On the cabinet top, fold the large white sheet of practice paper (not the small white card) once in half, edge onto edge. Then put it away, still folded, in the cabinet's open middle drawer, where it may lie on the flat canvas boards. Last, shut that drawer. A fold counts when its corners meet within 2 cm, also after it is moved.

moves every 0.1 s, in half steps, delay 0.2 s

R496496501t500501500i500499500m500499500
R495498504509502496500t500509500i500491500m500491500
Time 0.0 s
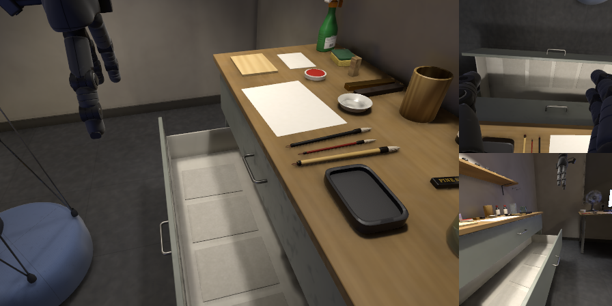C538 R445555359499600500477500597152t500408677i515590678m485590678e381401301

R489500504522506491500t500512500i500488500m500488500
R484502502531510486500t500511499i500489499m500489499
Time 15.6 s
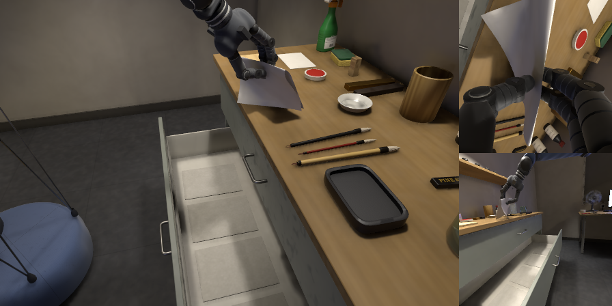C538 R518578438561574529557434549000t500488676i515510678m485510678e413490319

R485504500519532488500e486534491
R481508501519530488500e486534493
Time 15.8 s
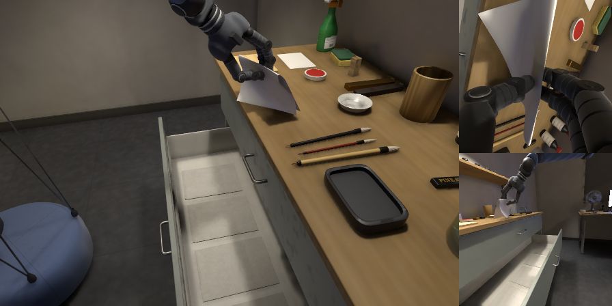C538 R517578438566570526560430538000t500488676i515510678m485510678e412493317

R480512499516528487500e486536493
R473522498513522484500e483538490
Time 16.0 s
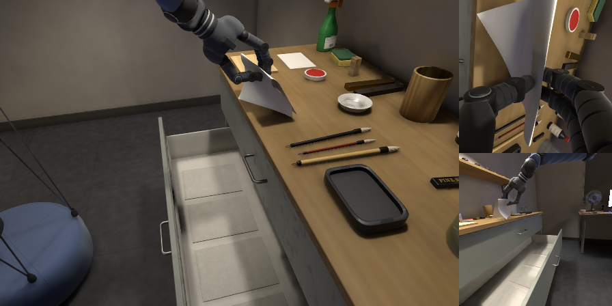C538 R516579438572566523561425526000t500488676i515510678m485510678e410497316

R465534494510512483500e477532481
R458544493507504480500e476528477
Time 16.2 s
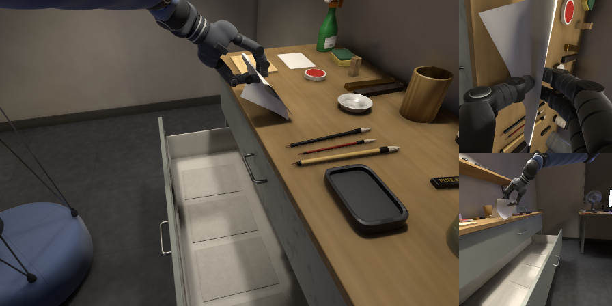C538 R514581437577561520559421517000t500488676i515510678m485510678e409500315

R458550491505502479500e477530481
R460550492503500481500e484530491
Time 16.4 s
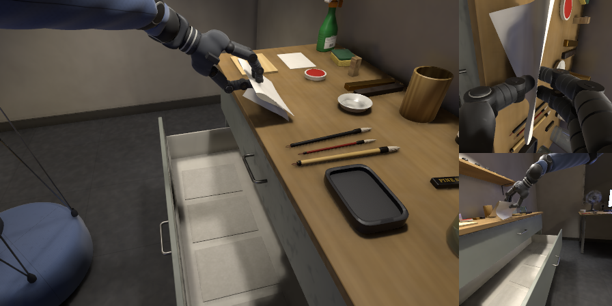C538 R510586436581556520554417513000t500488676i515510678m485510678e406503313

R467548494503498481500e491524499
R475544497504498483500t500499500i500501500m500501500
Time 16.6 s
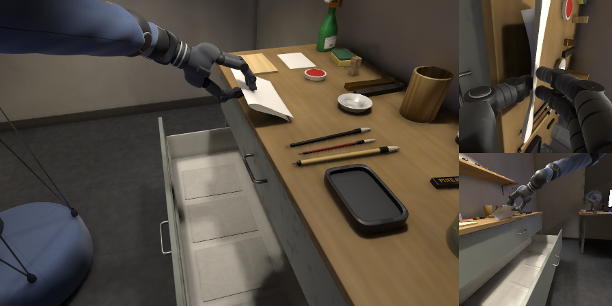C538 R506591435584551520549414512000t500488676i515510678m485510678e405506312

R480538497503500486500t500494501i500506501m500506501
R487530499501500487500t500488500i500513500m500513500
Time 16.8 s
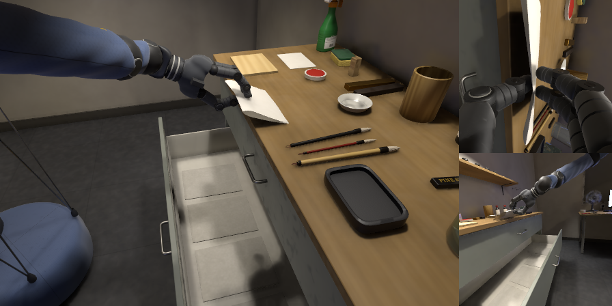C538 R503596435587546521544411510000t500487676i515510678m485510678e404508312

R489526500501500487500t500487500i500515500m500514500
R492520501503500490500t500496500i500505500m500505500
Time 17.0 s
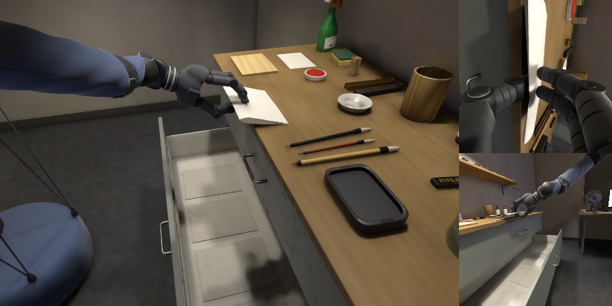C538 R502600434588542521541409510011t500482677i515515678m485515678e404511314

R494510500t500493500i500509500m500508500
Rt500494500m500506500
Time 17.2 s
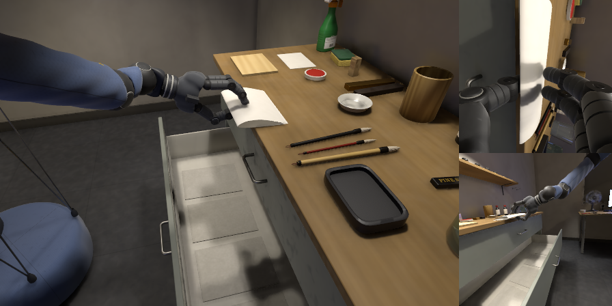C538 R501602434590539522538408509025t500475676i515523678m485523678e404513315

R496496501499500498500m500506500
hold
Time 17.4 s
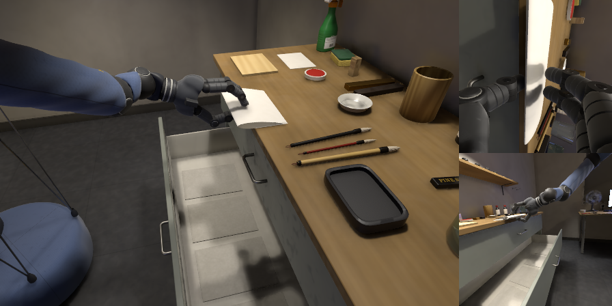C538 R501603434590538522537407508031t500472677i515526678m485526678e404514316

R499496503
hold
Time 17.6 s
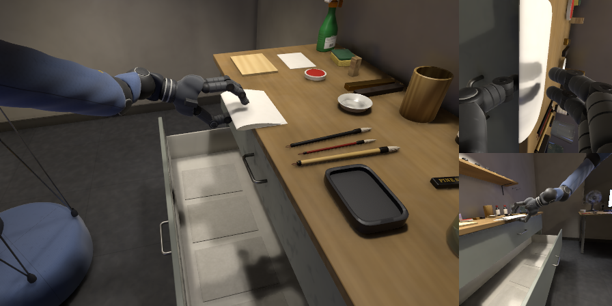C538 R501603434590538522537407509036t500470677i515528678m485528678e404514316

hold
hold
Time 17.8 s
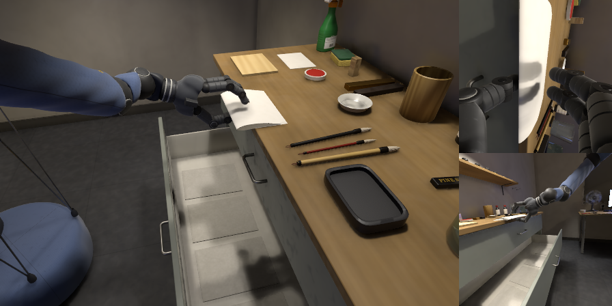C538 R501603434590538522537407509037t500469677i515529678m485529678e404514316

hold
hold
R499498503
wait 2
R498496501
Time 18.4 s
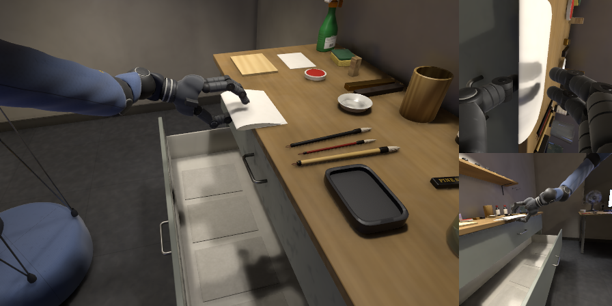C538 R502603434590538522537407509037t500469677i515529678m485529678e404514316

hold
Rt500503500i500496500m500496500
R498498501t500505500i500495500m500495500
R498500501i500495500m500495500e503498503
R497502503t500505500i500495500m500496500
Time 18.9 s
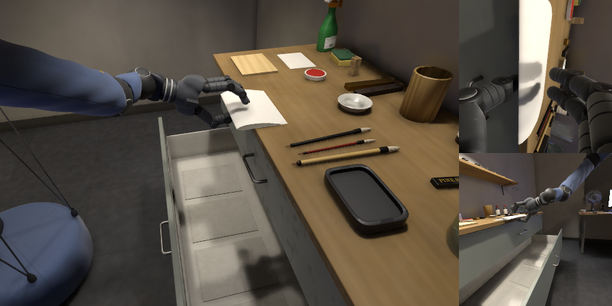C538 R502603434590538522537407509034t500471676i515527678m485527678e404514316

R497502503t500502499i500498499
R496502501t500502500i500498500m500498500
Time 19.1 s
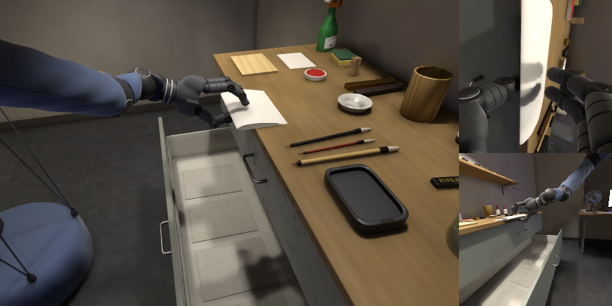C538 R502603434590537522536407509028t500474676i515524678m485524678e405514316

Rt500502500i500498500
Rt500501501m500497500
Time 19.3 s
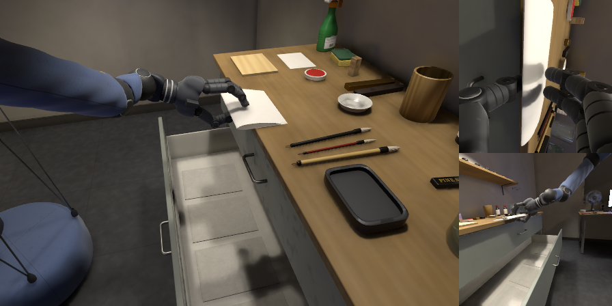C538 R502604434590538521537407509024t500476676i515522678m485522678e405514317

Rt500504500i500495500m500495500
Rt500505500i500495500m500495500
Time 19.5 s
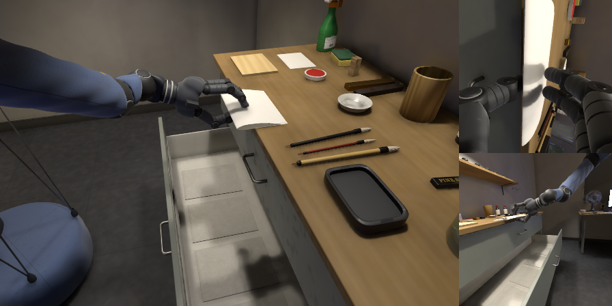C538 R502604434590538522537407509022t500477676i515521678m485521678e405514317

Rt500505500i500495500m500495500
Rt500505500i500496500m500496500
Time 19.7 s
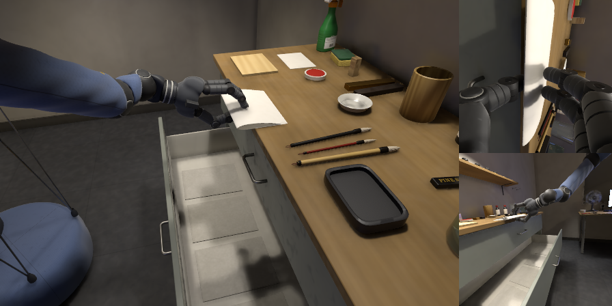C538 R502604434590538522537407509016t500480676i515518678m485518678e405514317

Rt500502499i500498499m500498499
Rt500505498i500496498m500496498
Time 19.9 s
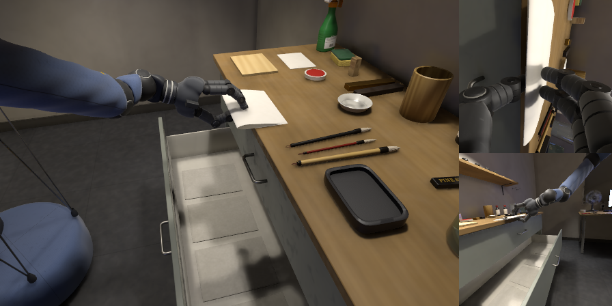C538 R502604434590538522537407509011t500482677i515516678m485516678e405514317

Rt500507497i500494498m500494498
R494496500
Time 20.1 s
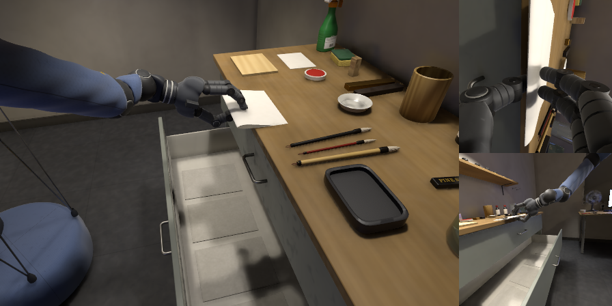C538 R502604434590538522537407509007t500484676i515514677m485514677e405514317

R474492495499500503500
R449488490498500505500e485490472
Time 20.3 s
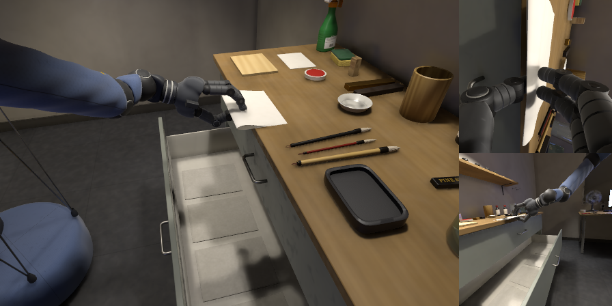C538 R501604434590538522537407509000t500489674i515511676m485510676e405514316

R429492485497500508500t500501500i500499500e480486465
R422500483498500512500t500500501e477490464
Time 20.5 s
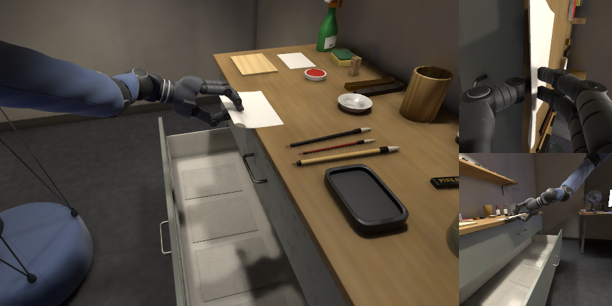C538 R496603433589540521538408509000t500489674i515510676m485510676e403513314

R419514485497500514500t500499501i500500501m500500501e475496465
R418526483497500514500e474502467
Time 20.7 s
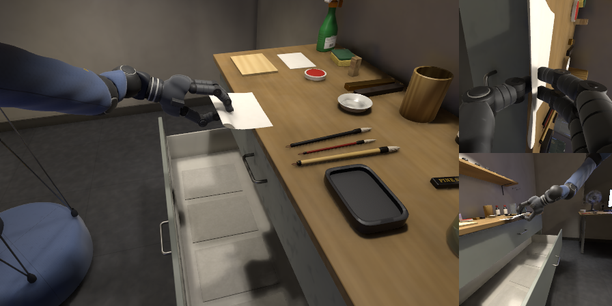C538 R488603431588543521542410510000t500489674i515510676m485510676e401512310

R425540484497500514500t500499501i500501501e478508477
R438554486496500517500t500499501e480512482
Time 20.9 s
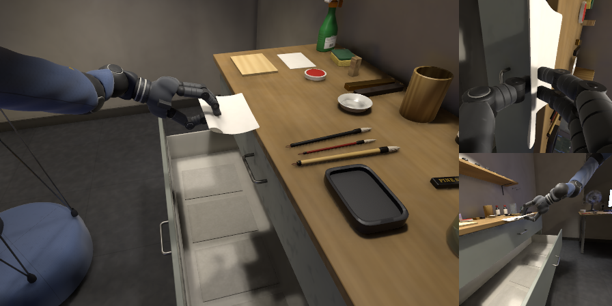C538 R480606429585548521547412511000t500488675i515511677m485510677e399512307

R458572493496500517500t500499501e488522498
R475584497497500514500m500501500e495528510
